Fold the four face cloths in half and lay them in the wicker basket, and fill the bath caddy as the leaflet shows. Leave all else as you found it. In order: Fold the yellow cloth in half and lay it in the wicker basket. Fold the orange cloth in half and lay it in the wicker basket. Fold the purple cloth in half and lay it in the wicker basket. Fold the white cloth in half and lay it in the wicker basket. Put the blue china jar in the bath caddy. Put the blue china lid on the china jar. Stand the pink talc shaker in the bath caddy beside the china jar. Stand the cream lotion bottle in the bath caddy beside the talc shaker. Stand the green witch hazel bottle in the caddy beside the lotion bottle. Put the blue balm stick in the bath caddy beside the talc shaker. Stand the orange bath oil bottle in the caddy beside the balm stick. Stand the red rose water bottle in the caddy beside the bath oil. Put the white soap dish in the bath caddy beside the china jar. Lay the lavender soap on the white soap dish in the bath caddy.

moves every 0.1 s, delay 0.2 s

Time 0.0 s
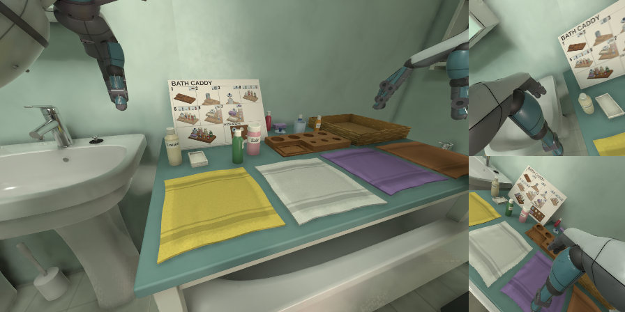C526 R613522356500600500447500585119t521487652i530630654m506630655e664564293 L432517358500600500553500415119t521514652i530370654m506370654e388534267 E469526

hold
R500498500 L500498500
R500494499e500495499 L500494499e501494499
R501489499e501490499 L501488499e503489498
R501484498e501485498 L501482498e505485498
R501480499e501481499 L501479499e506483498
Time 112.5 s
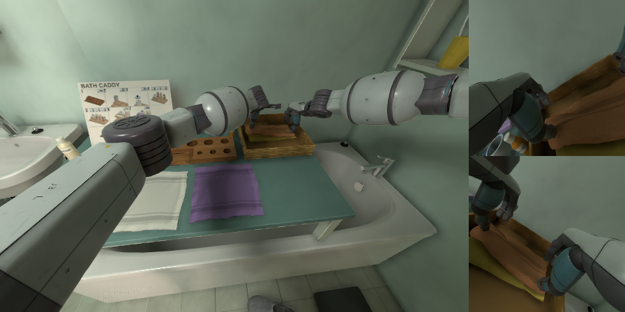C541 R573614438497597526488474596047t521524653i530591655m506591654e634525307 L523615449497597526511526404053t521483652i530410655m506410655e450561324 E494541

R499473484496500499500e506481490 L502473469496500499500
R497473480496500499500 L501473462496500499500e472485499
R497476477496500500500 L499477459496500500500e473486499
R498480477496500500500 L499482460495500500500e476489498
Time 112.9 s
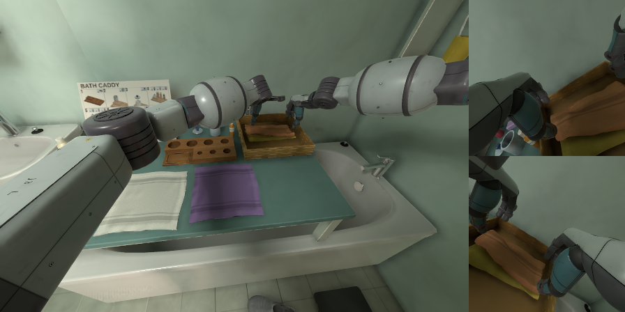C541 R573604433497597523489477597055t521520653i530596655m506595654e636519303 L524605440498597522511523403055t521480654i530405655m506404655e442556324 E494541

R498487475496500499500 L499488462495500500500e479494497
R497493474496500499500 L497492464495500500500e481496497
R493496472496500500500 L494495463495500500500e479497496
R489498470496500500500 L490496460495500500500e476499495
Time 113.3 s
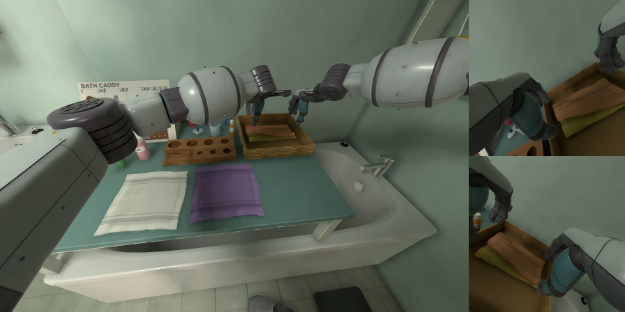C541 R572596423498598518489482598055t521520653i530596655m506595654e641514298 L524597423498598518511518402055t521480654i530405655m506404655e431552323 E494541

R486497467496500500500 L487496457496500500500e471497493
R484497465496499499500 L486498454496500500500e471499492
R485498467496500499500 L486499457496500500500e474500492
R488500473497500500500 L488499466496500500500e479500493
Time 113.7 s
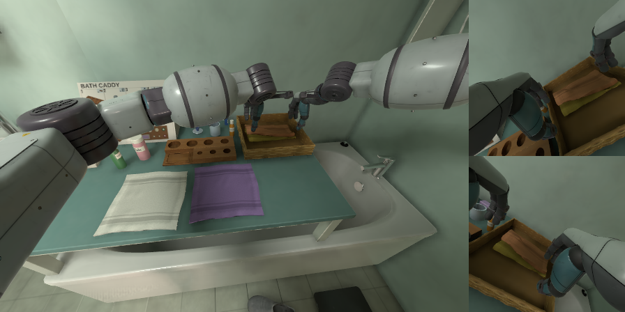C541 R568594409498599513489487598055t521520653i530596655m506595654e645512292 L520594406499599513511514402055t521480654i530405655m506404655e420551320 E494541

R493501483498500500500 L492500479496500500500
R497502493 L496501491
hold
L500501501
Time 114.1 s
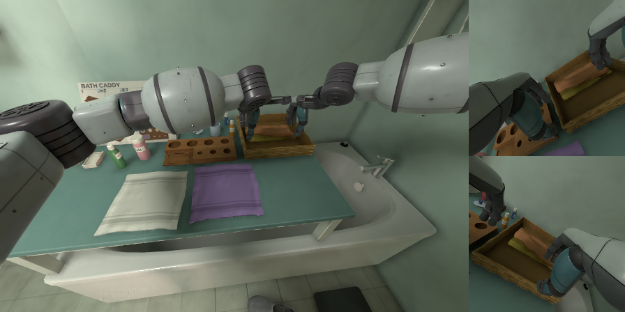C541 R563594398499599510488490599055t521520653i530596655m506595654e648511289 L515594392499599510511510401055t521480654i530405655m506404655e411551317 E494541

hold
R500499499
hold
L500501500
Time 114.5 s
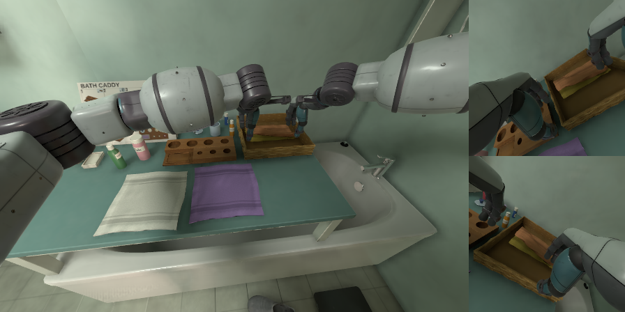C541 R563594397499600509488491599055t521520653i530596655m506595654e647511289 L515594391499600509511509401055t521480654i530405655m506404655e411551317 E494541

hold
L500501501
hold
hold
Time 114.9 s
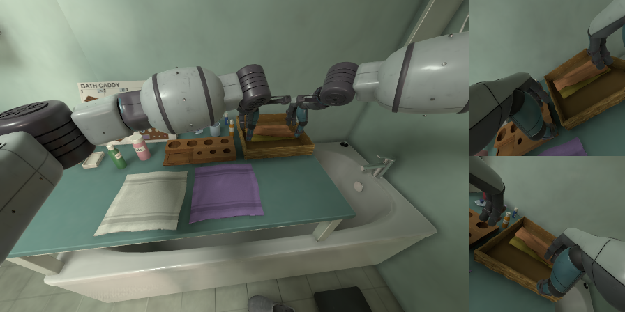C541 R563594397499600509488491599055t521520653i530596655m506595654e647511289 L515594391499600508511508401055t521480654i530405655m506404655e411551317 E494541

R490501494 L489500493
R479502487499500500500 L477501485
R466502477 L462501478e463500484
R457501471 L454501473499499500500e456500479
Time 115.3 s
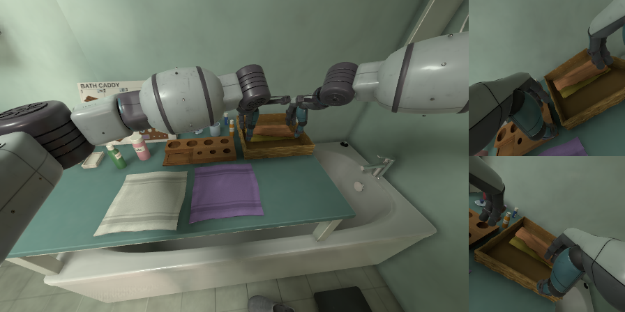C541 R563594397499600509488491599055t521520653i530596655m506595654e647510289 L515594391499600508511508401055t521480654i530405655m506404655e409551317 E494541

R455503469499500500500 L453501471e455501476
R457504471498499500500 L458503470498500500500e458502475
R461505474 L462505472e462502475
R463504475 L465507474498500500500e465502475
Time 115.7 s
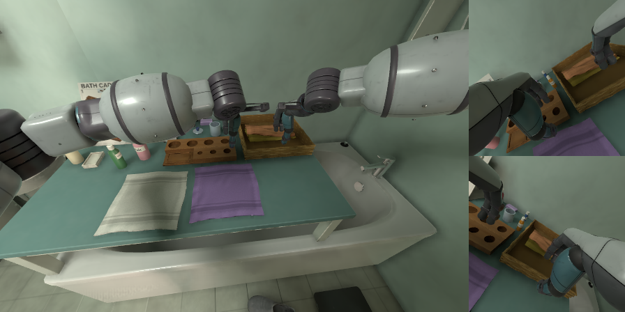C541 R546595385499600508488491599055t521520653i530596655m506595654e642508294 L497595380499600509512509401055t521480654i530405655m506404655e392552308 E494541

R465504476498500500500 L467508475e468503475
R468505476 L468509475498500500500e471504475
R472506476 L472509477e473503476
R477508477499500499500 L476509479498500500500e477502478
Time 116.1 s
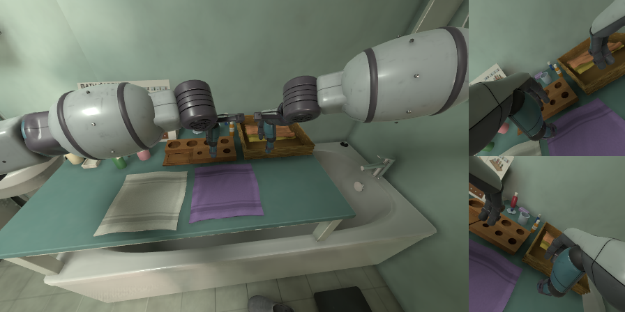C541 R530597374499600507488493599055t521520653i530596655m506595654e634505301 L481597368499600507512507401055t521480654i530405655m506404655e376553297 E494541

R483509480 L481508481e483502482
R486510481498499500500 L485508482e485502484
R490510482 L491509483498499500500
R494510482 L495510484
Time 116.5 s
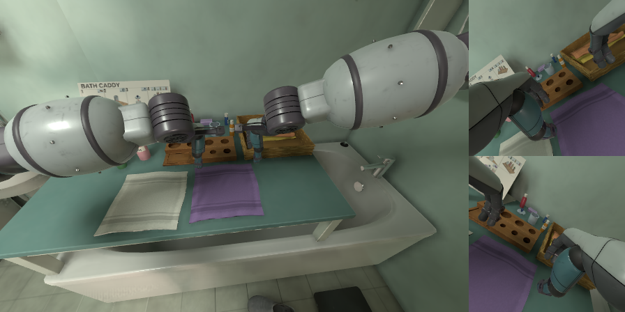C541 R520600365500600506488494599055t521520653i530596655m506595654e627504306 L471601359500600506512506401055t521480654i530405655m506404655e366555287 E494541

R498513483499500500500 L498514484
R501517484 L500518484499500500500
R503522485498500500500 L501524485
R504527487 L501527488499500500500e497511495
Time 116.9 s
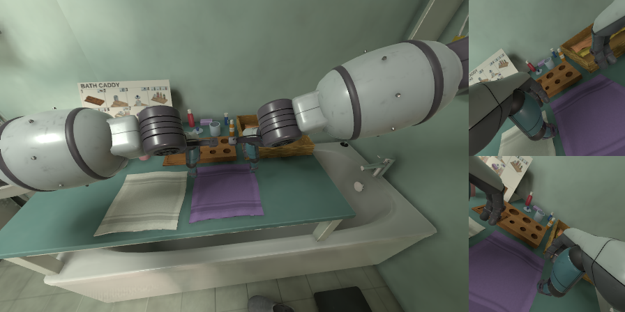C541 R517605357499600504487496599055t521520653i530596655m506595654e626506308 L468605352500600504513504401055t521480654i530405655m506404655e362557283 E494541

R502528492 L501528491e500510497
R500526496 L501526495499500500500
R500523499 L501524497
R501520500e499515505 L500520499
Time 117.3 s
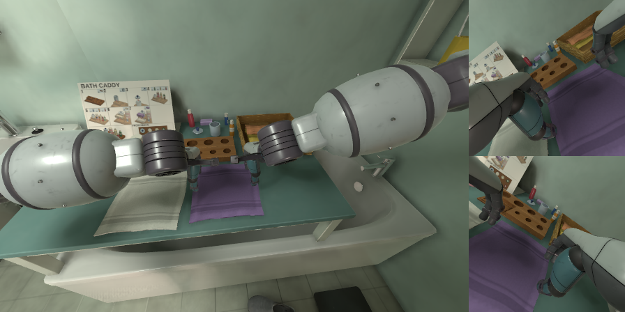C541 R518615352499600502487498599055t521520653i530596655m506595654e625511310 L469616346500600503513503401055t521480654i530405655m506404655e362562281 E494541

R502515501e500512503 L500514501
R502510500e499507502 L499510500
R501504500500500500500e499503501 L499505500
Re501502500
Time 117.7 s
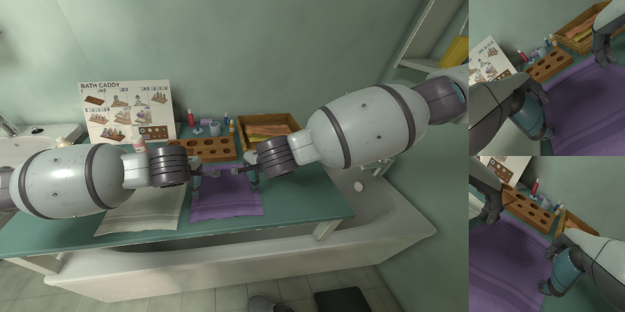C541 R518624351499600502487498599055t521520653i530596655m506595654e625517312 L469625345500600502513502401055t521480654i530405655m506404655e362566280 E494541

hold
hold
R499504501 L501502501
R499507502 L501505501
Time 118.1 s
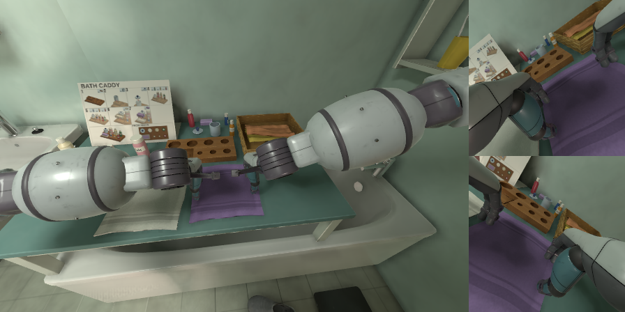C541 R518625351499600502487498599055t521520653i530596655m506595654e625518313 L468626346500600502513502401055t521480654i530405655m506404655e362567280 E494541

R498509501 L502507501
R498509501 L502506502499501500500
R499508501 L502506502
R500506501 L502506502
